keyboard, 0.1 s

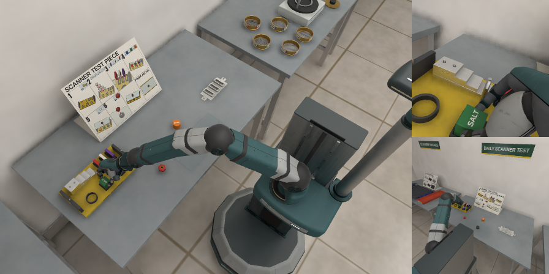R -362 1252 563, -27 90 -35, -79 0 61, 17, tips 16 24 125, 15 68 125, 7 45 62. Base. Camera 1301, 4 85 53, 100 -5 0

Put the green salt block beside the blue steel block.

> f1 x15
